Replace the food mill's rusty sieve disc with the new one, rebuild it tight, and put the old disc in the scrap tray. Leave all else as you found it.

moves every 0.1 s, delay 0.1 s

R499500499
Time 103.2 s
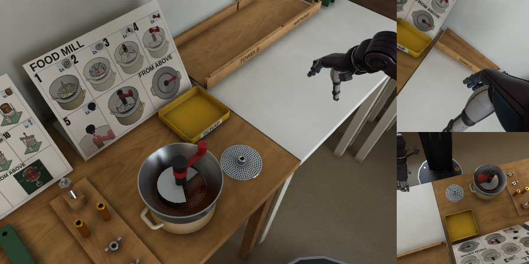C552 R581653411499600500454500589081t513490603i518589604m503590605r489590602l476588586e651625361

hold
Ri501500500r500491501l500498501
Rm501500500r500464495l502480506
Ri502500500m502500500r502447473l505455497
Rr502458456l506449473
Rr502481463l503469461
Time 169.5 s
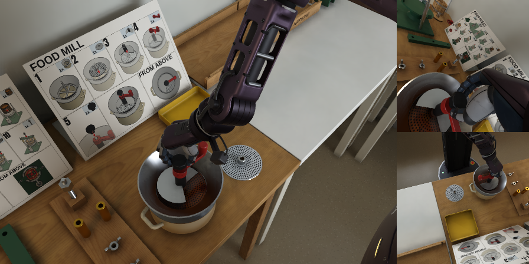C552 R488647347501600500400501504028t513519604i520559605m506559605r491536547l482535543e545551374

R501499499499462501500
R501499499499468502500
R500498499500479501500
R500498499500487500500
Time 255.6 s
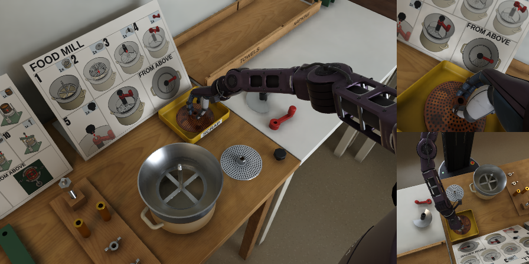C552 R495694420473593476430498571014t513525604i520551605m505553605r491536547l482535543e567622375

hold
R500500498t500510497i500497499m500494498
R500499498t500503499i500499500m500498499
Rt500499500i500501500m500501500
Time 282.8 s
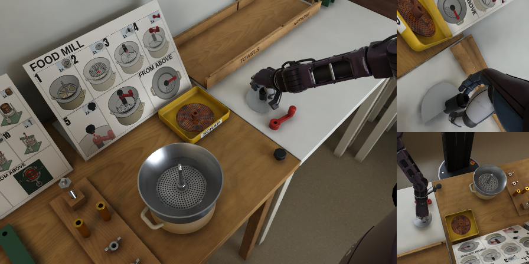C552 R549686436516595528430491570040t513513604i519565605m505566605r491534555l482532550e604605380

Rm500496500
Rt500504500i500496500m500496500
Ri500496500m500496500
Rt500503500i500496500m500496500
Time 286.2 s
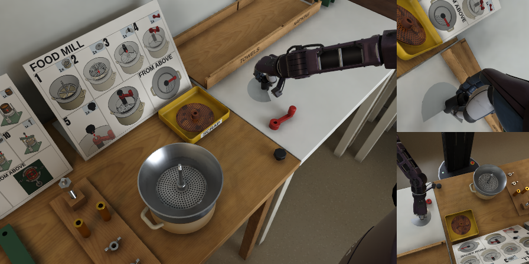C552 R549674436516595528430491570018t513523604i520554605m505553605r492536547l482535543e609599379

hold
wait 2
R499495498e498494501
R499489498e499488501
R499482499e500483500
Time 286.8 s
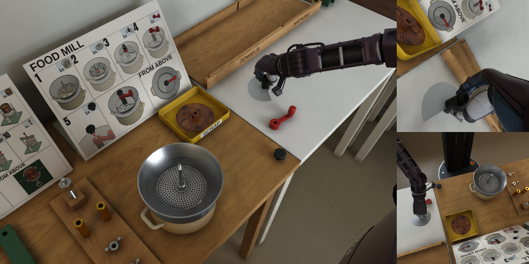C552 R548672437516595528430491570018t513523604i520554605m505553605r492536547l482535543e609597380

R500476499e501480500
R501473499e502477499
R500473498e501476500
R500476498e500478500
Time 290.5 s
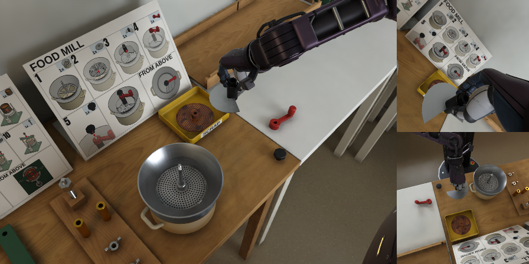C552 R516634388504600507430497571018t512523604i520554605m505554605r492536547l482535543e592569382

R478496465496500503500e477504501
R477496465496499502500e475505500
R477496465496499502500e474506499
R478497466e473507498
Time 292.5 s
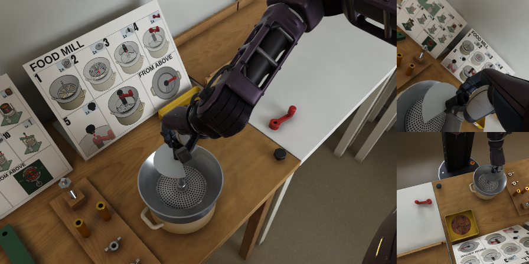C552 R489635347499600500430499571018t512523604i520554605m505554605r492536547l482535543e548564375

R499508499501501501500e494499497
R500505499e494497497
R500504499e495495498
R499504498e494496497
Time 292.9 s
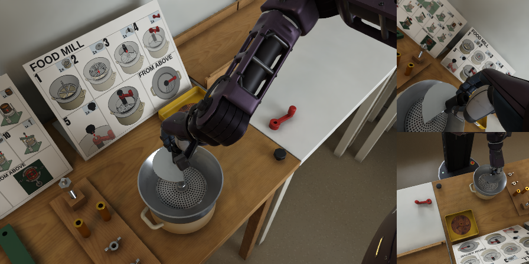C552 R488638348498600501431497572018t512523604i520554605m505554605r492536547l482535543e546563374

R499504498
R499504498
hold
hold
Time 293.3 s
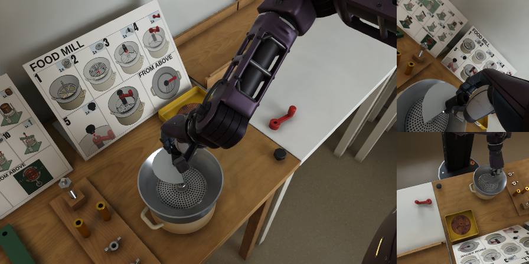C552 R488640347498600501431498572018t512523604i520554605m505554605r492536547l482535543e545563373

hold
R501500498
R502501498t503521493i498488496
hold
hold
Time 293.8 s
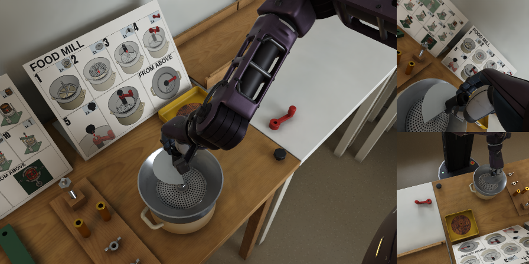C552 R488641347498600501431498572018t513523604i520554605m505554605r492536547l482535543e545564373

hold
R500500498
R500501498
R500503499
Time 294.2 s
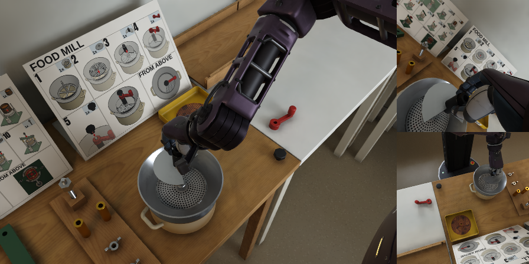C552 R489641347498600501431498572018t513523604i520554605m505553605r492536547l482535543e545564373

R501503499
R501503499
R500503498
hold
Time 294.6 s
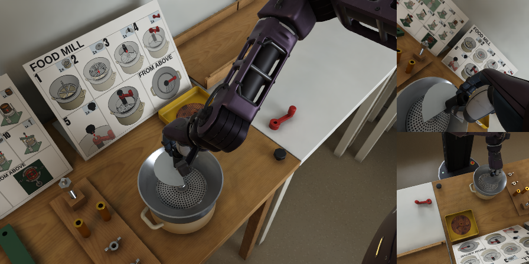C552 R489642347498600501431498572018t513523604i520554605m505553605r492536547l482535543e545565373

hold
hold
R500501499
R501502499
R501503499
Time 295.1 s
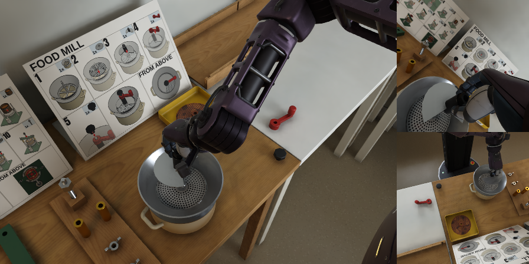C552 R489643347498600501431497572018t513523604i520554605m505553605r492536547l482535543e545565373

R500503498
R500503498
R500503498
R500503499
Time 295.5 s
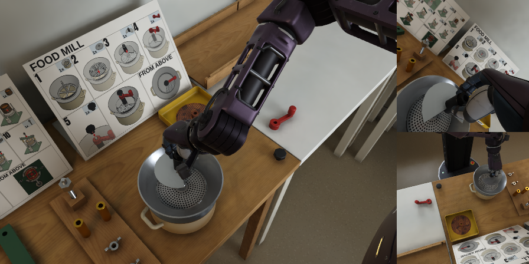C552 R489645347498600501431498572018t513523604i520554605m505553605r492536547l482535543e545567372

R500503499
hold
hold
hold
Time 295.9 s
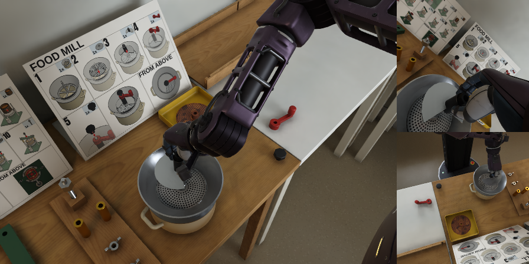C552 R489646348498600501431498572018t513523604i520554605m505553605r492536547l482535543e545567372

R500503498
R500506498
R500508498
R499508498e496503497
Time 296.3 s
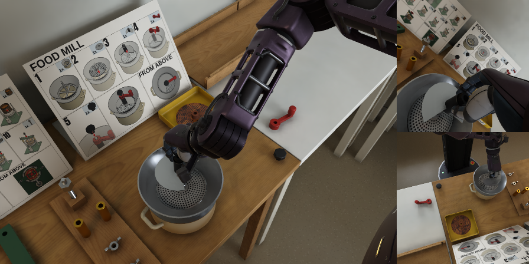C552 R489648347498600501431498572018t513523604i520554605m505553605r492536547l482535543e545569372

R499508498
R499507499
R500507499
R500508499
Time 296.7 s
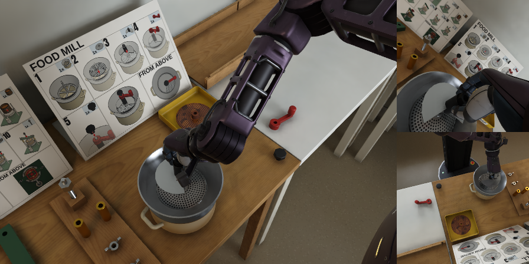C552 R489651347498600501431498572018t513523604i520554605m505553605r492536547l482535543e544571371

R500508499
R500508498
R499508498
R499508498
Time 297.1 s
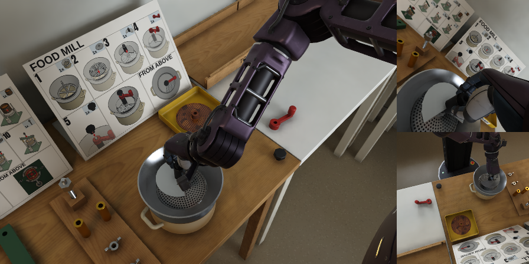C552 R489654347498600501431497572018t513523605i520554605m505553605r492536547l482535543e544573370

R500508499
R500508498
hold
R500502498
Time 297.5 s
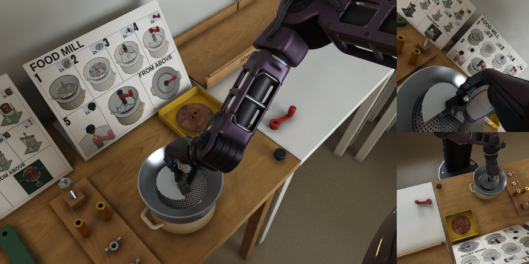C552 R488658347498600501431497572018t513523605i520553605m505553605r492536547l482535543e544576369

hold
hold
R500500499
R501502499
R500503499
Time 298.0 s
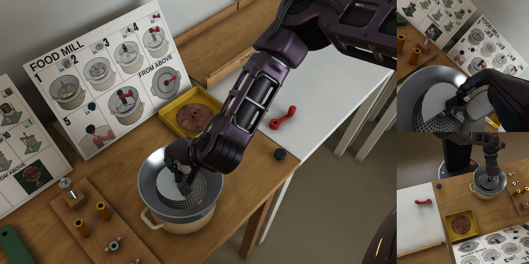C552 R488658347498600501431497572018t513523605i520553605m505553605r492536547l482535543e544576369

R500503499
R500502498
R500502499
R500502499t501521492
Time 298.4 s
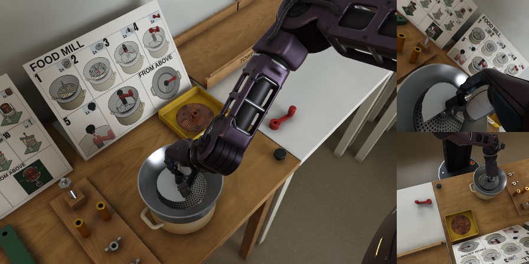C552 R489660347498600501431498572018t513523605i520553605m505553605r492536547l482535543e544577369

R500502499
R500502499
R500502499
hold
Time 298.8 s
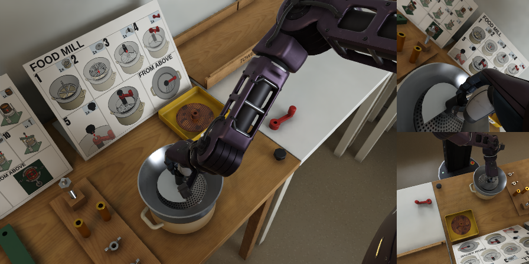C552 R489661347498600501431497572018t513523604i520553605m505553605r492536547l482535543e544578369

hold
Rt501516495i499491497m500493497
Rt500505499i499497499m500498499
R500499498t500499500i500501500m500501500
Rt500497500i500503500m500503500e497497499
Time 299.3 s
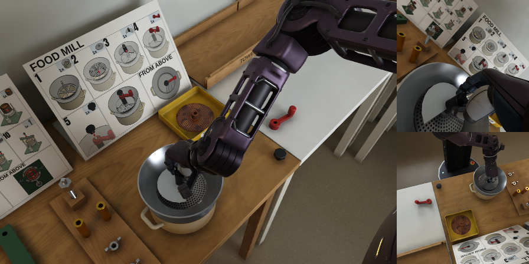C552 R489661347498600501431497572020t512522604i520554605m505554605r492536547l482535543e544578369

Rt500496500i500505500m500505500
Rt500487500i500515500m500515500r500498503l500498502
Rt500490500i500513500m500513500r500499503l500499502
Ri500508500m500508500r500498506l500498505
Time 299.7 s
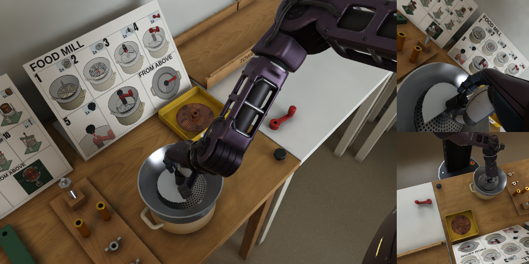C552 R489661347498600501431497572043t512512604i520567606m505567605r492535549l482534544e543577368

Rr500500504l500500503
R500498499r500500502l500500502
R500489499r500500502l500500501
R500480499l500500501
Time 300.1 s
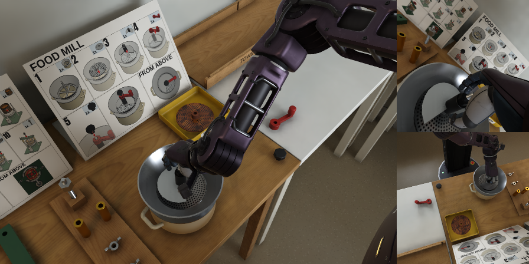C552 R489660347498600501431498572047t512510604i520569606m505569605r492535553l482534548e544576369

R500474499l500500501
R500474499r500500501l500500501e499481505
R500474499r500500501l501499502
R500476499
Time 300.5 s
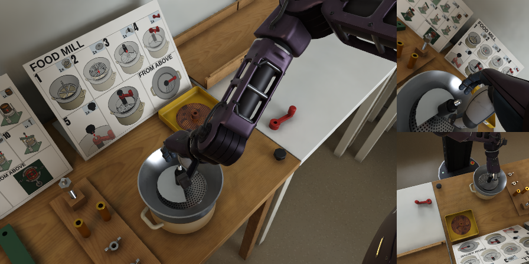C552 R489649348497600501431497572047t512510604i520569606m505569605r492534555l482533549e544569371

R500484498
R500493498
hold
hold
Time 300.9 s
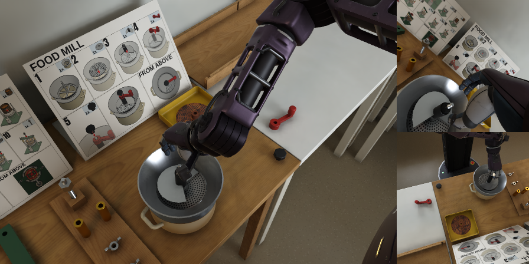C552 R489645347497600501431497572047t512510604i520569606m505569605r492534555l482533550e545567372

R511500507
R523501516500501499500
R530501522e530494516
R530501523e531493515
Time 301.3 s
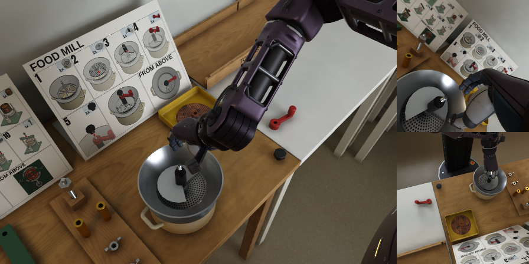C552 R494646352498600501431498572047t512510604i520569606m505569605r492534555l482533550e549566375

R530501523499501499500e532494513
R530501522
R530501522e541500511
R530502523e544503509
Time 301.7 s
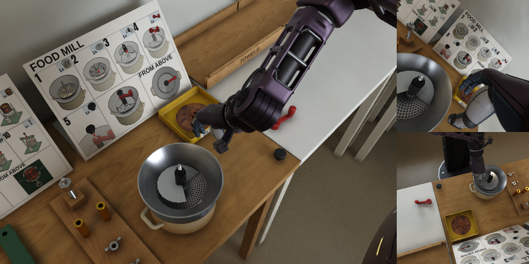C552 R508646363499600500432499573047t512510604i520569606m505569605r492534555l482533550e566564381

R529507523500501500500e546509506
R527511524499502501500e544510503
R526515525499502501500e543512500
R526516525499502502500e539510498
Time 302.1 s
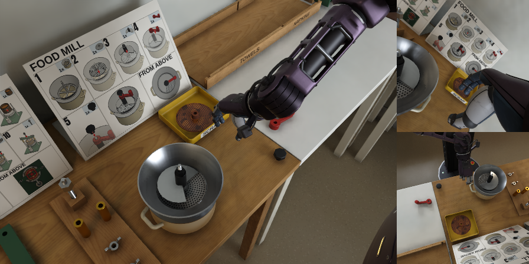C552 R519650373498600499433500574047t512510604i520569606m505569605r492534555l482533550e583568383

R527516526
R527515527500502501500
R527515527500502501500
R527516526499502502500
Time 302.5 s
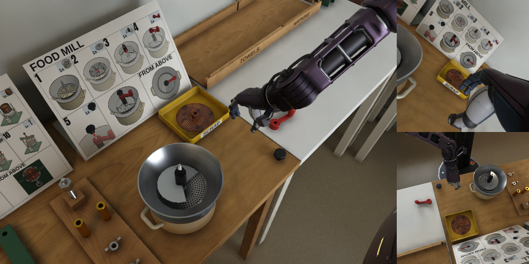C552 R529657384497600498435499576047t512510604i520569606m505569605r492534555l482533550e595569382

R528516525499502502500
R529516524499502502500e518500496
R528516524500502501500
R527515523500502501500
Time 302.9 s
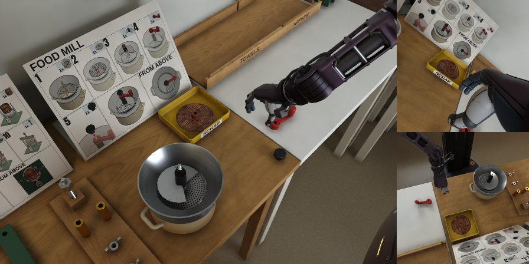C552 R540663394494600497437499577047t512510604i520569606m505569605r492534555l482533550e603570380

R526515524499502501500
R526515524499502501500
R521518521500502501500
R515521517
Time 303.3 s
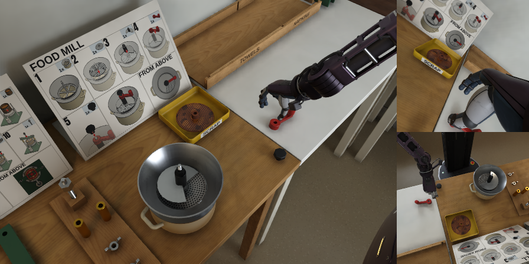C552 R549669403493600496439499579047t512510604i520569606m505569605r492534555l482533550e606571379

R512522515
R511522515
R512523515
R511524513
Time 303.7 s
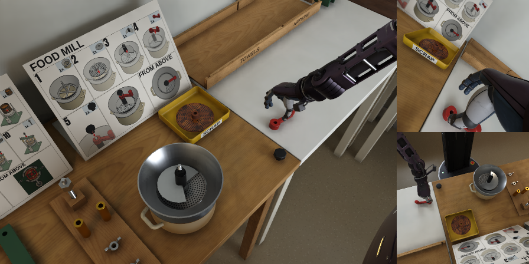C552 R555679410492600496439498579047t512510604i520569606m505569605r492534555l482533550e605580377

R507528508
R502532502
R500527499
R500519498
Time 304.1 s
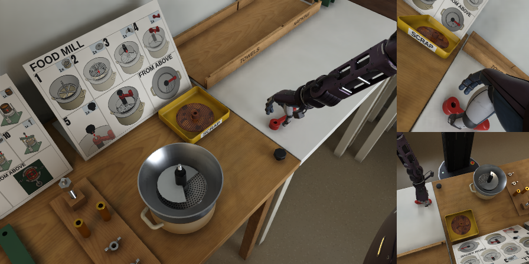C552 R557690412492600496439499579047t512510604i520569606m505569605r492534555l482533550e603588373

R499513499
R499511499
R500506499
R500502499
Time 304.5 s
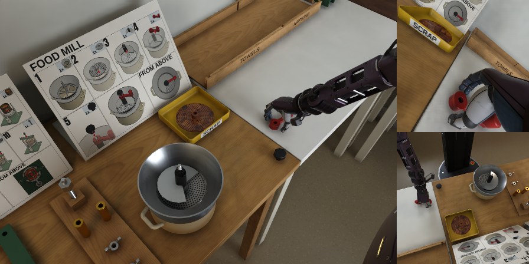C552 R557695412492600496439498579047t512510604i520569606m505569605r492534555l482533550e601596369

hold
hold
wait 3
R498498499
hold
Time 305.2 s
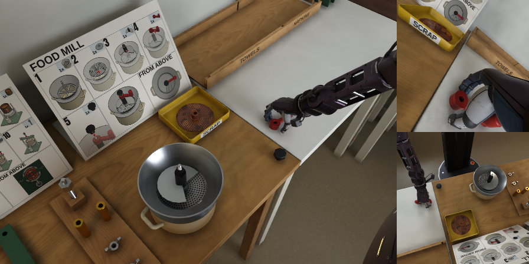C552 R557696412492600496439498579047t512510604i520569606m505569605r492534555l482533550e601597369

hold
hold
R499500500t500503500i500499500m500499500
Rt501508500i499496500m500497500r500500499l500501498
R498500499t500505500i500495500m500495500r500499500l500501500
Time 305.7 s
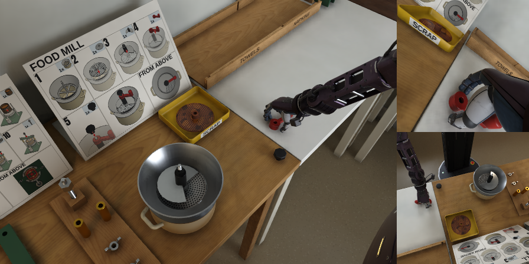C552 R557696413492600496439498579045t512511604i520568606m505568605r492534555l482533550e601597369

Rt500504500i500495500m500495500
Rt500503500i500494500m500495500r500500501l500500501
Rt500503500i500494500m500496500
Rt500503500i500494500m500496500
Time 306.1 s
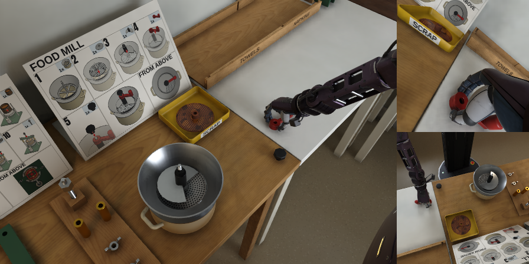C552 R556696413492600496439498579031t513517604i520560606m505562605r492534556l482533550e601597369

Rt500504500i500494500m500496500
Ri500494500m500496500
Rt500499500i500499499m500496500
Rt500501500i500497499m501500500
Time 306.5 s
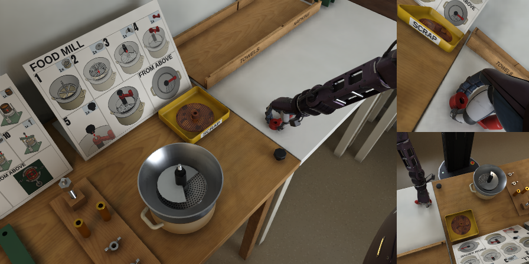C552 R556696413492600496439498579027t513518605i520556606m505558605r492534556l482533550e601597369

Rt500506499i499496499m500499500r500500499
Rt501512498i499494499m500498499r500500497l500500498
Rt501513497m500496498
Ri499493498m500495498l501500498
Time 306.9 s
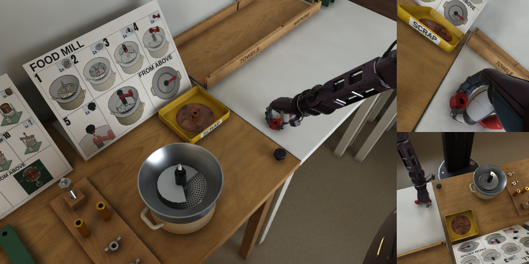C552 R556696413492600496439498579025t512519604i520556606m505558605r492534553l482533549e601597369

Rr500500498l501500498
Rt501509498r500500498
Ri500496499m500494498r500500498l500500498
hold
Rr500500498l500500498
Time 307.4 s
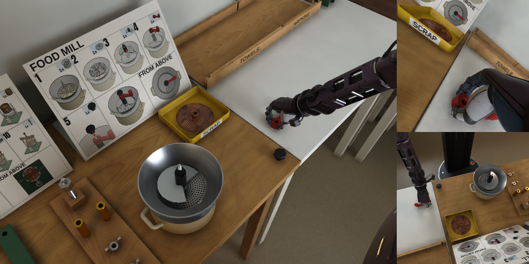C552 R556696413492600496439498579021t513521604i520553605m505557605r492534551l482533546e601597369

hold
Rt501517495i498493498m500491497l500501498
Rt502527490i498488496m499486494r499501499
R499497499t503530488i498487495m499485493
R499494499i498486495m499484493r500501499l500501499
R499491499m500483493r500501499
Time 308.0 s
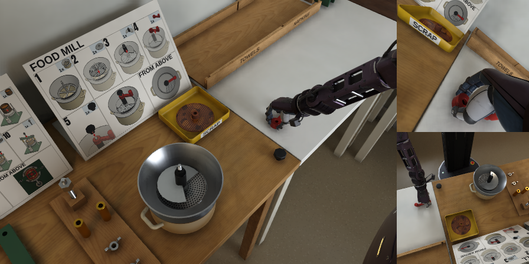C552 R556696413492600496439498579019t513523604i520552605m505557605r492534549l482534544e601597369

R499490499r500501499e500488507
R499486499e501484509
R498478500e504477512
R499473500e507472513
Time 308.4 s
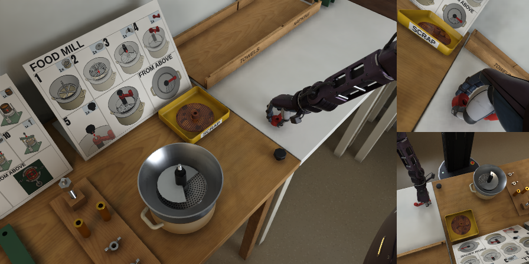C552 R556691412492600497439498579018t513523604i521551605m505557605r492535548l482535543e602590373

R499471499e508471512
R500476498e507477509
R500487498
hold
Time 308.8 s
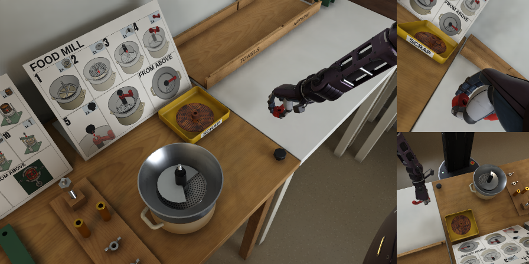C552 R556682413492600497439498580018t513523604i521551605m505557605r492535548l482535543e604582376

hold
hold
hold
R492485493501501499500
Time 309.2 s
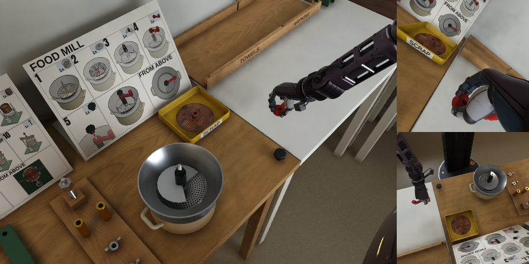C552 R556681413492600496439498579018t513523604i521551605m505557605r492535548l482535543e604581377

R486472487503503497500
R482465483503505496500
R483466482503505496500
R482467483503504496500
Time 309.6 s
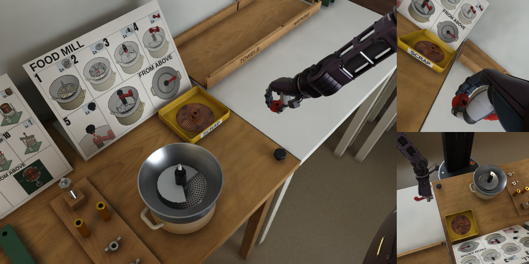C552 R550669407496600501444497583018t513523604i521551605m505557605r492535548l482535543e604571380

R482467484503504496500
R482467483503504496500
R481467482503504496500
R479474479502503497500
